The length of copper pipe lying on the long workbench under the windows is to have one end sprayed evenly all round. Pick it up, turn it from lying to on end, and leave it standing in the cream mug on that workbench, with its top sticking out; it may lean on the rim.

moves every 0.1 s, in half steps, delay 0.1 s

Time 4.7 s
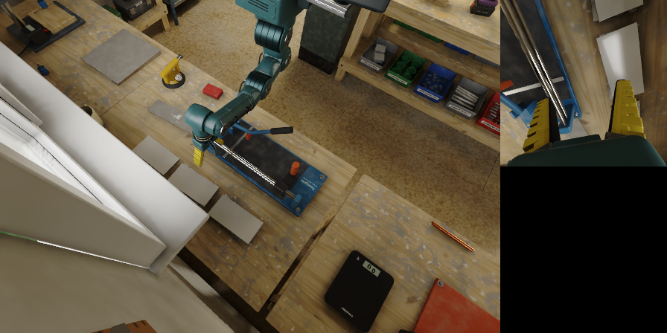C565 R465727369500600500437500423092e512692422

hold
R500496500
R500482500e500482500
R500466500e500466500
R500454500e500456500
R500450500e499456497
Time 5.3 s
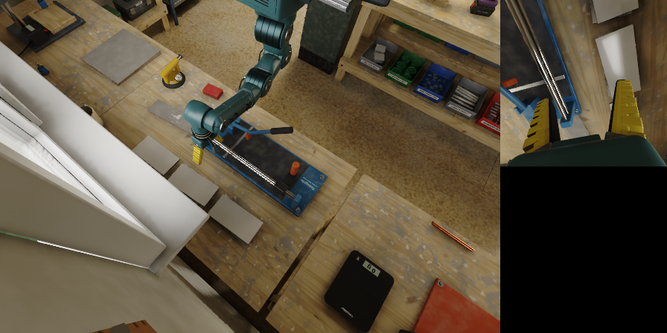C565 R465720369500600500437500423092e512686422

R500450500e499456497
R500460500e500460500
R500464500e500460500
R500460500e500460500
R500460500e500460500
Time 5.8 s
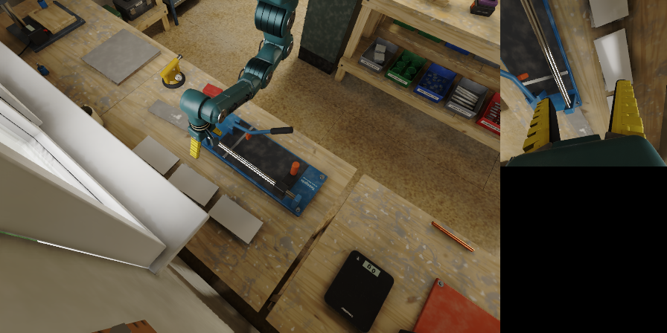C565 R465708369500600500437500423092e512674422

R500470500e502464501
R500486500e501476503
hold
hold
hold
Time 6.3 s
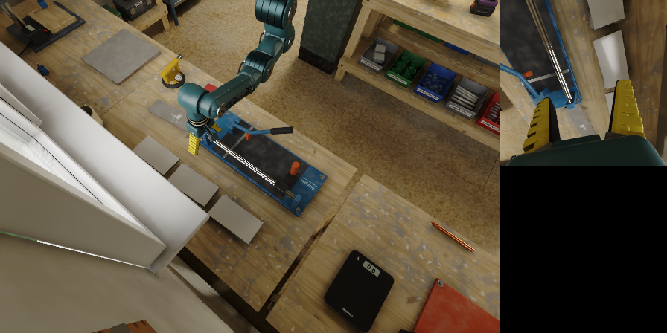C565 R465704369500600500437500423092e512669422

hold
hold
B503500504
B508500512
B514500523
B520500532
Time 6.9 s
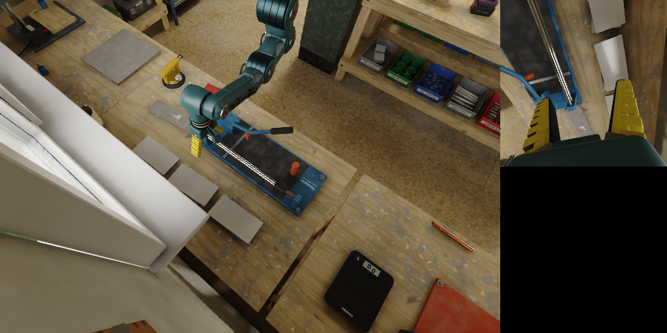C565 R470704365500600500439500420092e515669420

B527499541
B533498549
B538497557
B542494564
B546491569
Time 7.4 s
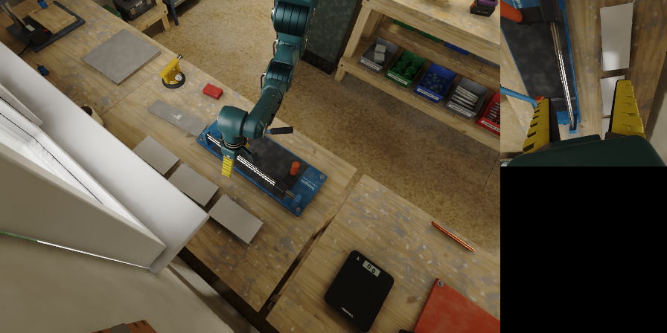C565 R500704344500600500456500410092e534669407

B550489574
B552486577
B553481580
B553477581
B552475581
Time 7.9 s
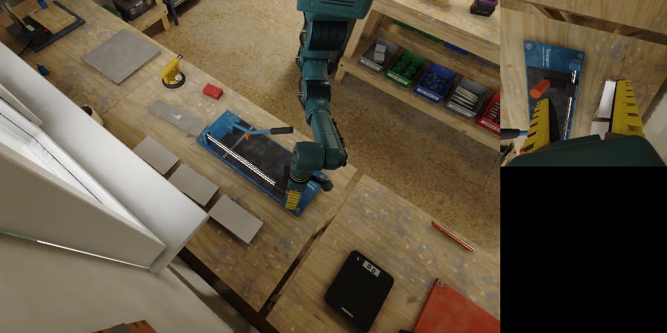C565 R550704317500600500484500401092e565669387

B549473580
B545470577
B540469574
B536470569
B531471563
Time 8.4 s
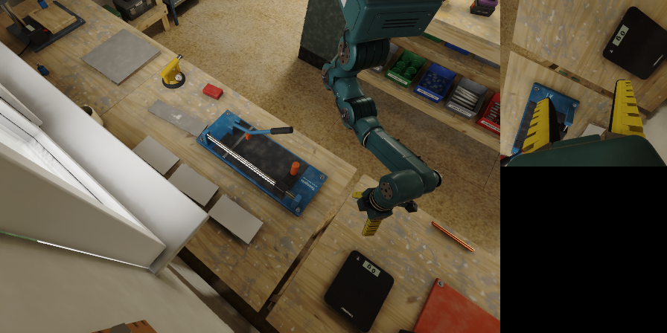C565 R600704299500600500512500401092e594669370

B526473556
B521476549
B516480541
B512484532
B508488523
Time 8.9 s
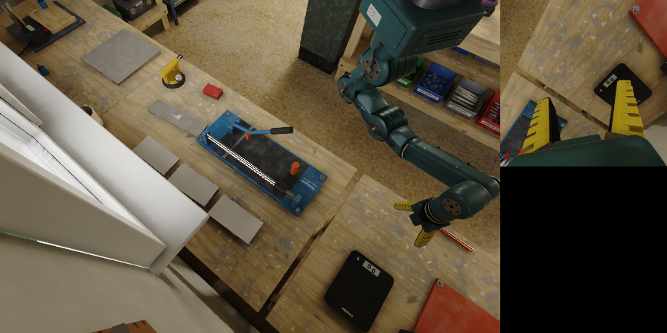C565 R629704293500600500529500404092e611669361

B505493513
hold
hold
hold
hold
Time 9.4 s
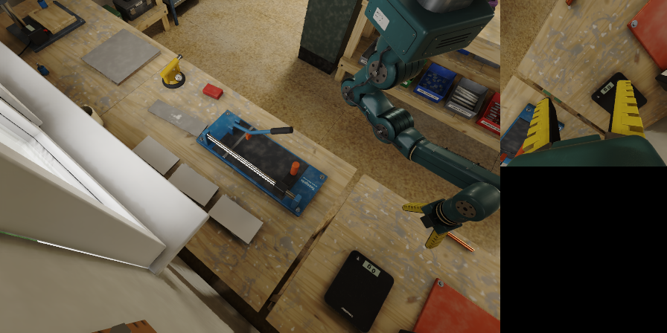C565 R633704292500600500531500405092e613669360

R512500502500502500497
R527502505500504500483
R545506508500514500500
R561512512500524500477
R572518513500532500500
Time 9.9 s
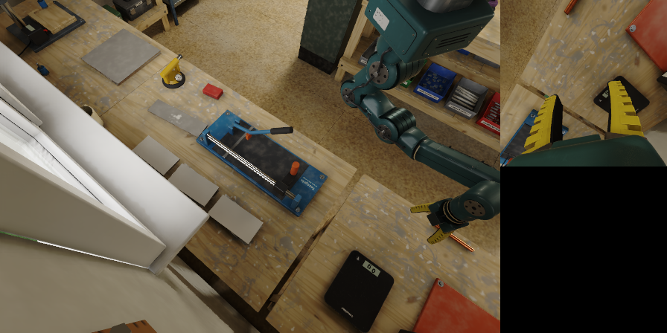C565 R642706294500600500522500402069e616669360

R576522515500534500475
R578528514500536500500
R578532514501536498500
R578540512499536497500
R575544512498536499500
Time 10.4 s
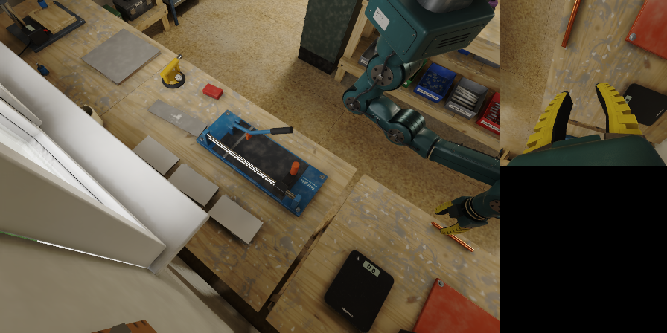C565 R663714298499600500488500401045e624671359

R570550512500536500500
R567552510499536497500
R562554508499536497500
R557556508499536497500
R549560506498536499500
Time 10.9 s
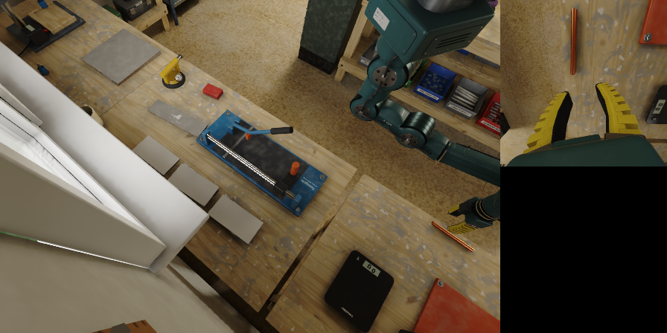C565 R681728301499600500456500410045e633673358

R537564506500536500500
R524560506499532497500
R513554505499524497500
R507542504499514497500
R504526500498508499500
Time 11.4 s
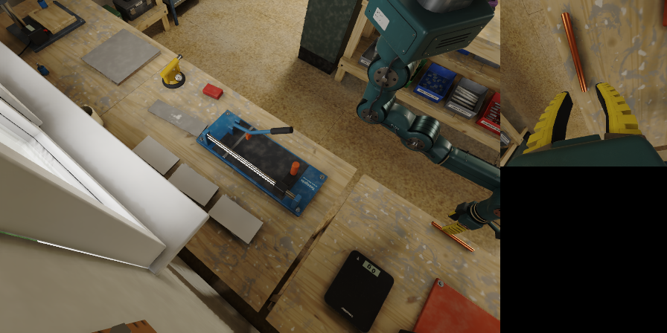C565 R687743302500600500435500424045e637676357

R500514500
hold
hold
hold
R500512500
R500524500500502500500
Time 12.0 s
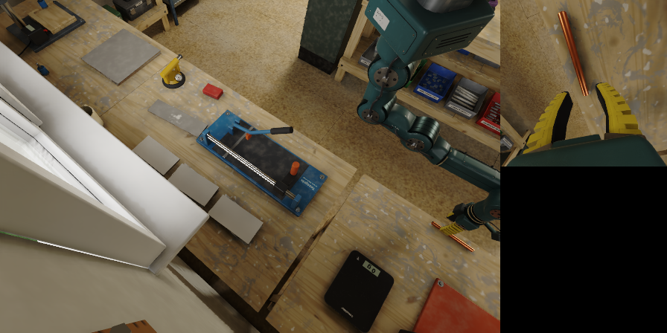C565 R687745302500600500433500425045e637677357

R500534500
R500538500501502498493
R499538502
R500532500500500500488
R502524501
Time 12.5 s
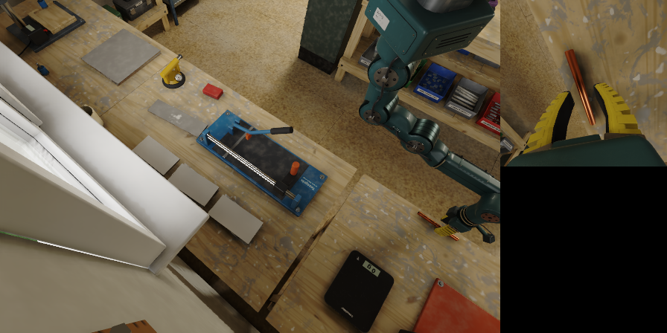C565 R687754302500600501432500426037e638679356

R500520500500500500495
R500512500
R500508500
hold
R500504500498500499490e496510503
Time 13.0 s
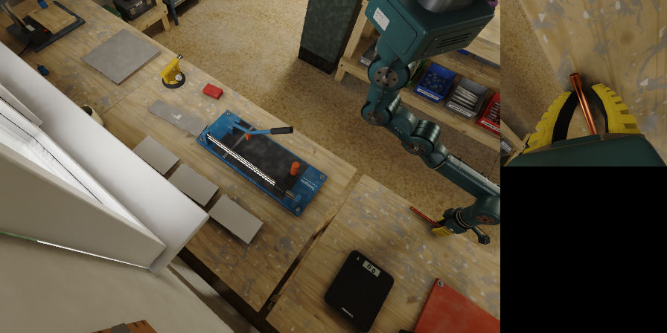C565 R687758302500600501432500426029e639679355

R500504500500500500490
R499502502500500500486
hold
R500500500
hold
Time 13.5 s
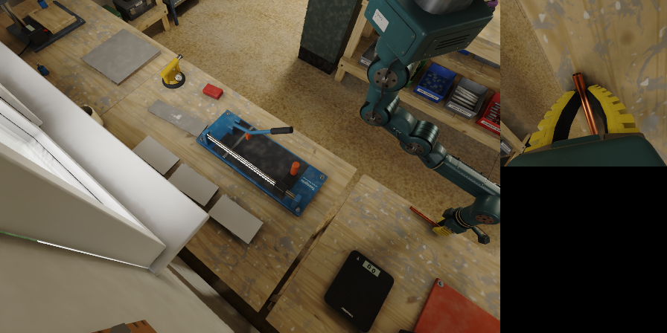C565 R687758302500600500432500426014e639680356

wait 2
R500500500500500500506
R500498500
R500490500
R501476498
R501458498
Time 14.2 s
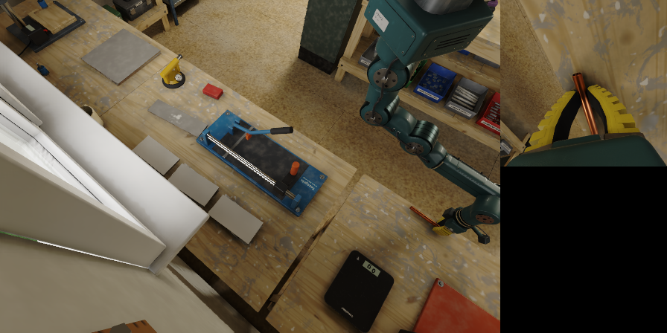C565 R687757302500600500432500426014e638680356

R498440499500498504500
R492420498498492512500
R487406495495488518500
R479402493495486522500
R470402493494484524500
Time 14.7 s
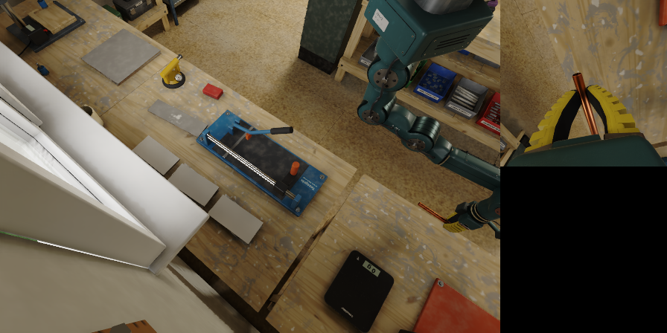C565 R685737302492600496438492422014e638674357

R463402489493482526500
R455408487494482528500
R449416482493480530500
R441424480493480530500
R435434477492480532500
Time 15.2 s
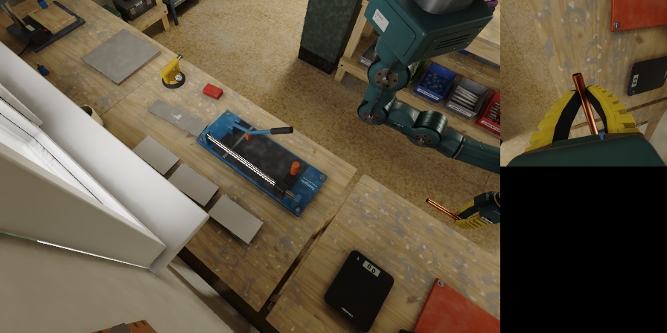C565 R673713298470595487456474414014e638669358

R432444475490480531500
R431456477490480531500
R432466480491480529500
R437478482493484526500
R447486485494488520500
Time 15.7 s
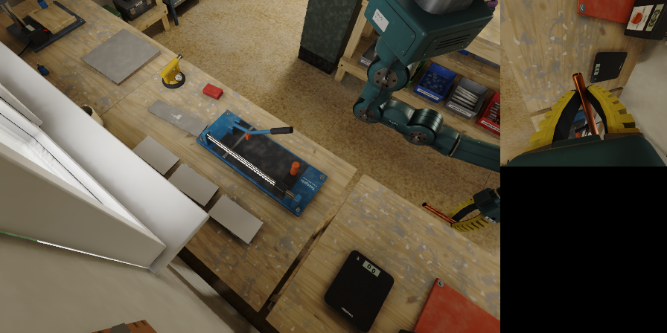C565 R656700292451583472481459411014e633670360

R464492488496492512500
R478498491499496506500
R489498494
hold
R500500500
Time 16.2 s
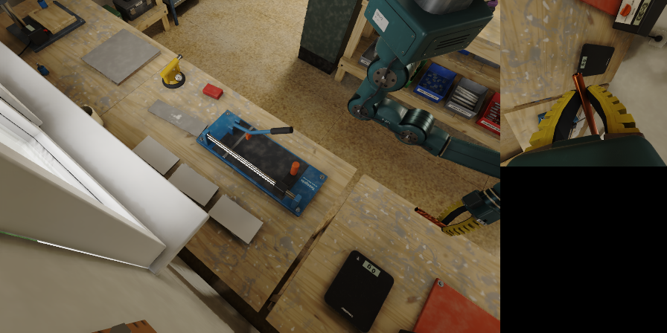C565 R648699289447578468489456411014e630671360

hold
hold
B498502498
B496506494
B493511491
B490515488
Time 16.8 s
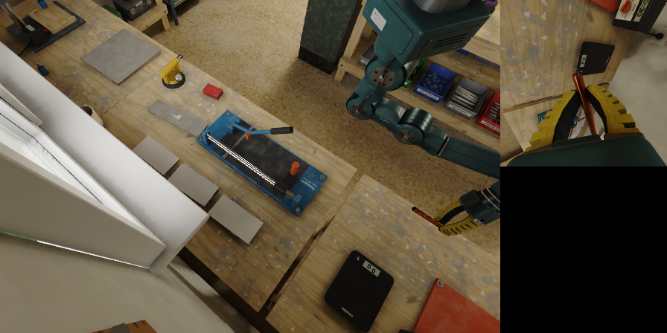C565 R645699290446578469487456411014e628671361

B488519484
B485522480
B482525477
B479529475
B476533472
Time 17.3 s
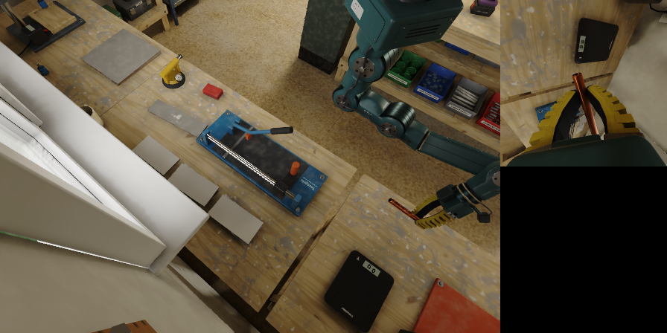C565 R626699297444578473480456412014e614671369

B473536469
B469538466
B465540464
B462542462
B459544460
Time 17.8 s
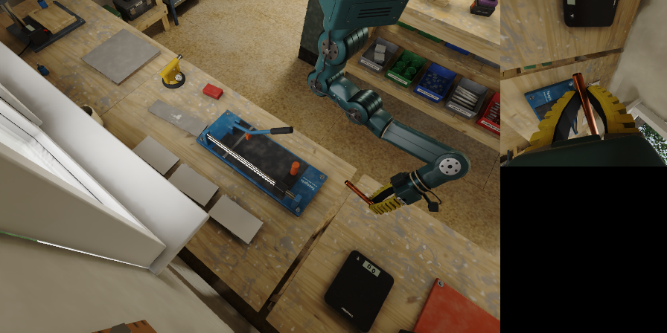C565 R591699310441578481469456416014e589671383

B455545458
B451545456
B448545455
B445545454
R500500500499500502500 B443544453
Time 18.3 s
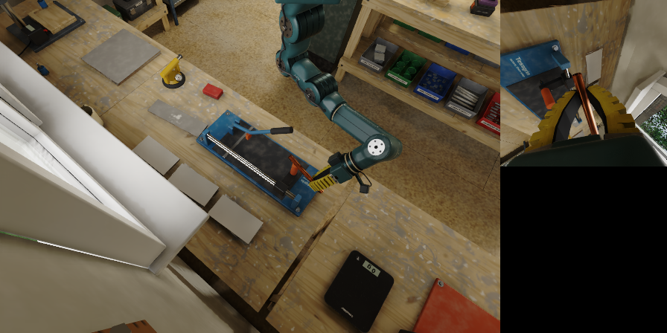C565 R546699330439578491456456422014e556671402

B440543452
B437541452
R499500502 B436539452
B435536452
B434533452
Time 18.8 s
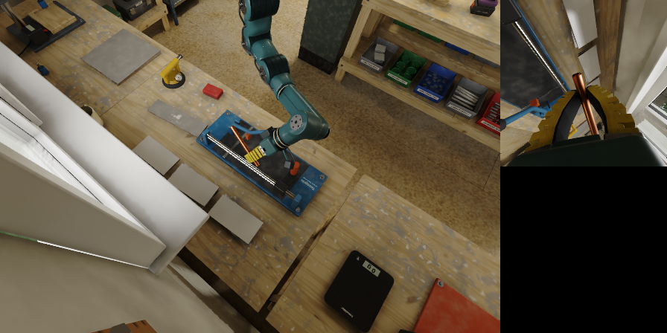C565 R496699356437578502442455431014e519671425

B434530453
B435527454
B436524456
B438521457
B440519458
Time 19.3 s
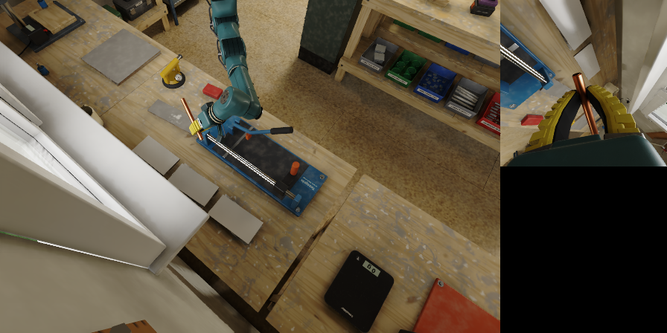C565 R448699383439578512432455442014e483671448

Re500484500 B443516460
B445512462
B449510465
B453509467
B457506470
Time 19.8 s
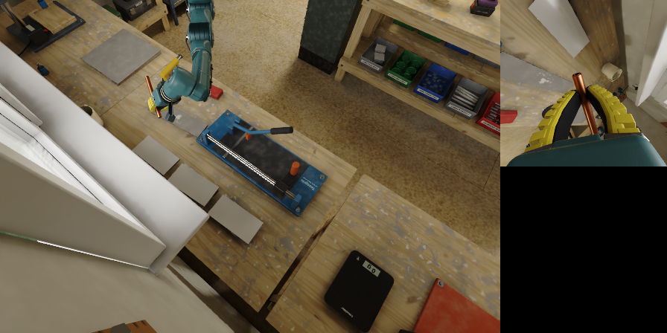C565 R412699407441578521424455452014e455670466

B461504472
B465504475
B470503479
B474501482
B479500485
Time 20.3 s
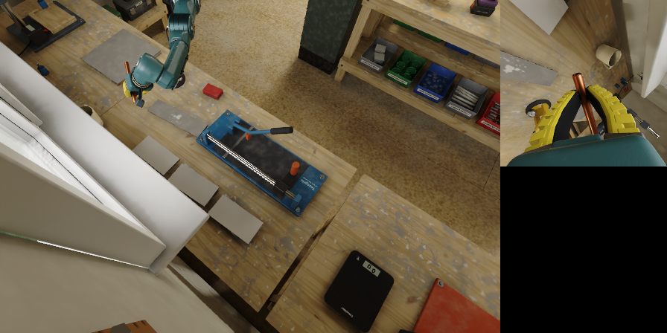C565 R389699423443578526420455459014e437670477

B484501488
B489501492
B494500496
hold
hold
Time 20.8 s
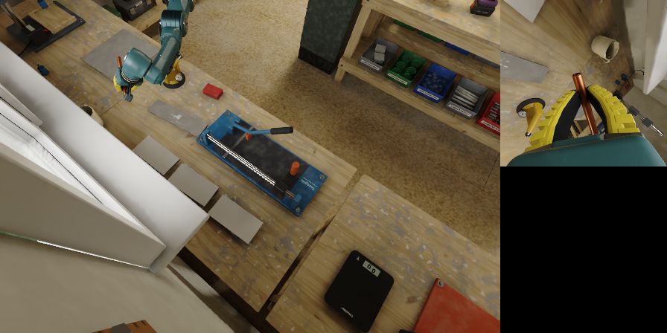C565 R383699427444578528419455462014e432670481

hold
hold
R488500493
R473498486496500500500
R458490473486496497500
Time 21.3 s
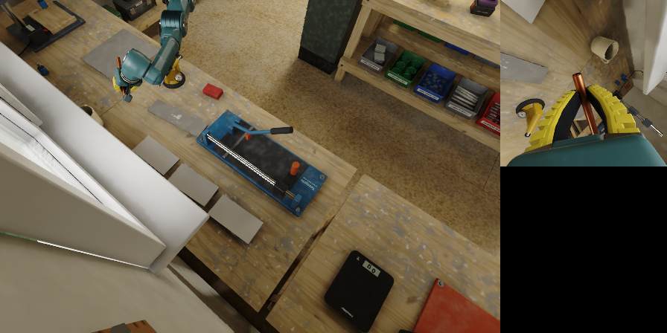C565 R380699426444578527419455462014e431670479

R451484465475494496500
R453478464467494494500
R461478470464492495500
R467478478462490496500
R469478481462490496500
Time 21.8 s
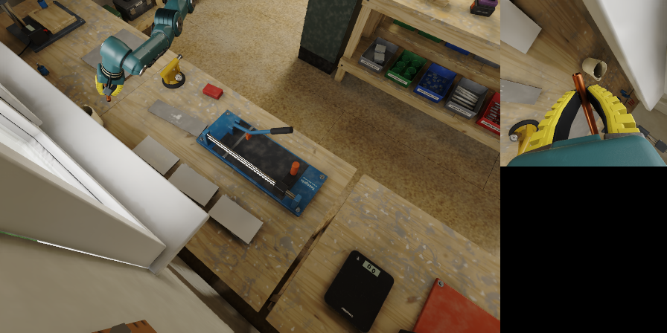C565 R369694417448585500419450471014e427669481

R472482485464490495500
R472484490464492495500
R472486492462492496500
R472486492462490496500
R475490496463490496500
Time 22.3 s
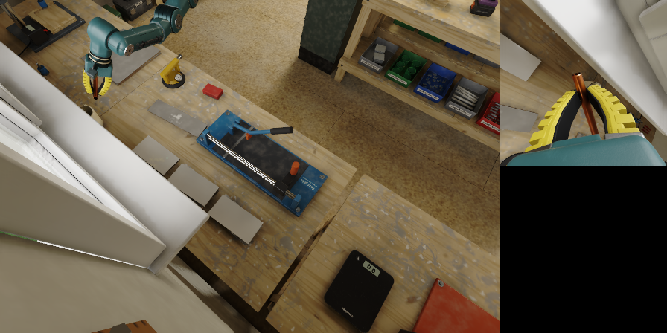C565 R361689414454582466418446482014e425672491

R475492500463490496500
R475496505463490496500
R474496507463488496500
R477498508464488495500
R478502511464488495500
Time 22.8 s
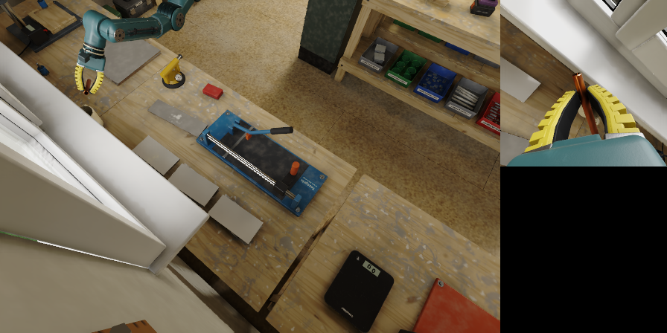C565 R354688415462567436417445492014e425677502

R477504513465488497500
R478506516465488497500
R479510518464488495500
R478512520464488495500
R477514522464486495500
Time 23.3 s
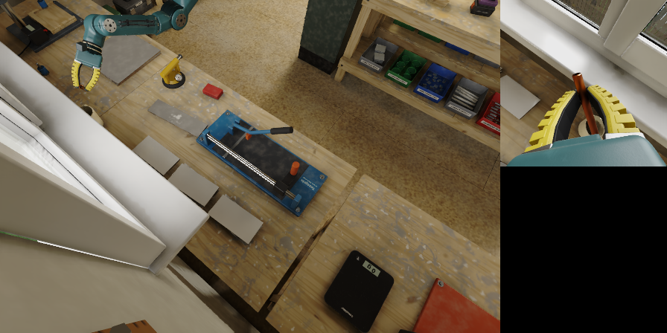C565 R348690419473543414415448501014e426682509

R478518520465486493500
R476520519465486493500
R475522521465486493500
R474526523465484493500
R473526524464484490500
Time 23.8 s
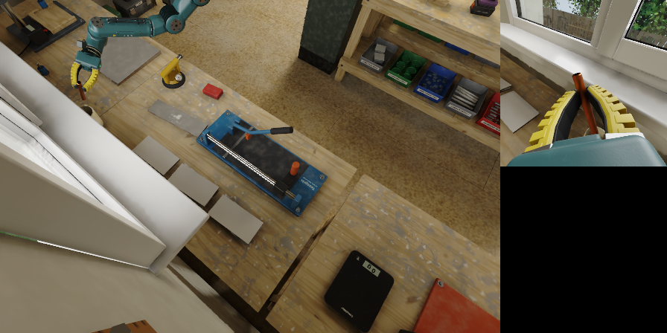C565 R342696425487515402411454505014e420688510

R474528523464484490500
R477534522468486492500
R478548516475488491500
R480560508482490491500
R480562494498496487500
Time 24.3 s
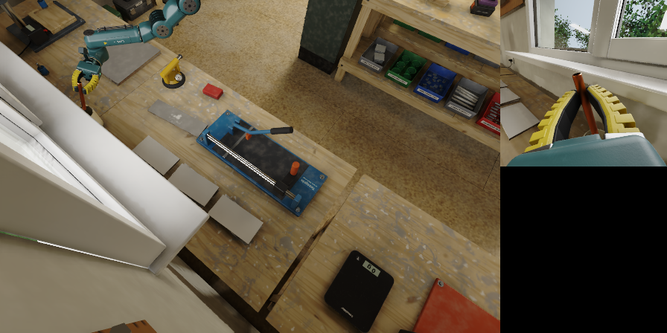C565 R335708430499489401407464505014e406692509

R482560483513500484500
R482556479520500483500
R483550480518500487500
R488546485514500491500
R492542489507500495500
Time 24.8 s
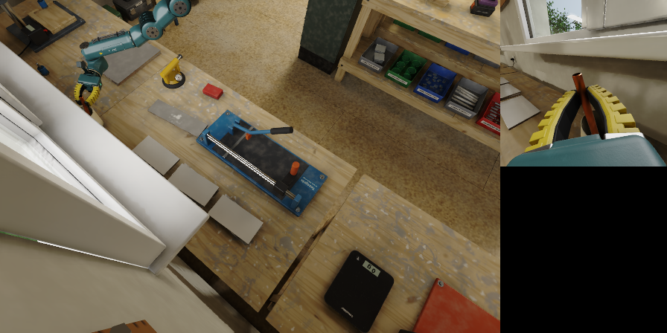C565 R331722425499501400403475500014e398690505

R497534494504502497500e489508494
R497526496
R501520498
R498508499
R500504500
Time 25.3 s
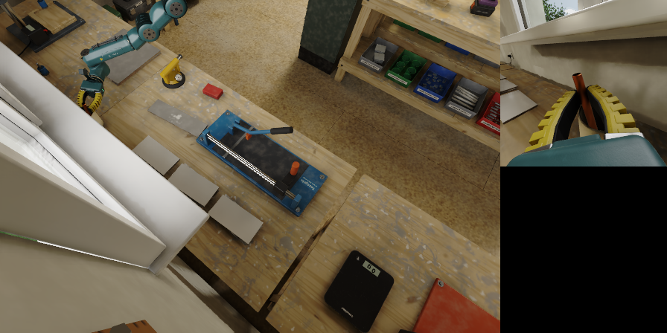C565 R330728424498503400403476501014e395691504

hold
hold
R500500500
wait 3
R500500500500500500519
hold
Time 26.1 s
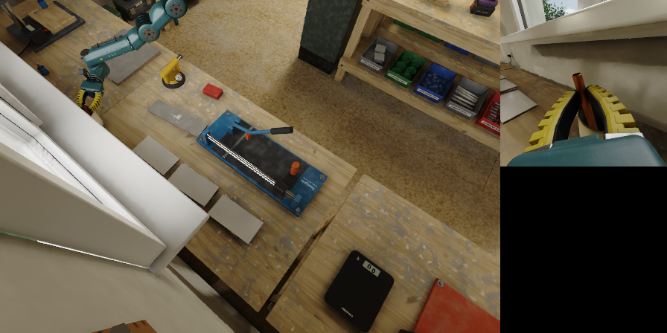C565 R330728424498503400403476501017e395691504

hold
hold
R500500504500500500509
R501502514
R502500530
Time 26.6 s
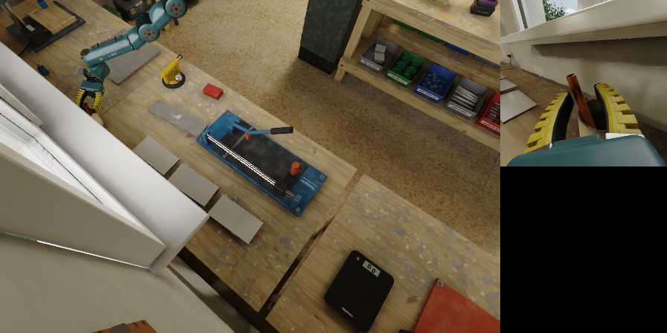C565 R330728425498503400403476501042e396691505

R502492548
R502482564
R503468576
R504458574
R502456560
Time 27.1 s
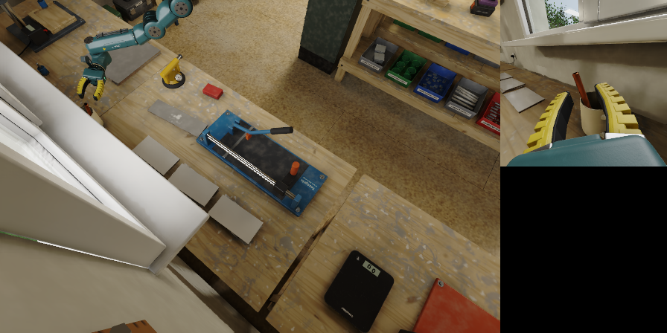C565 R330722443498503400403476501042e402693512

R501462541
R498470526
R500482513
R502494505
hold
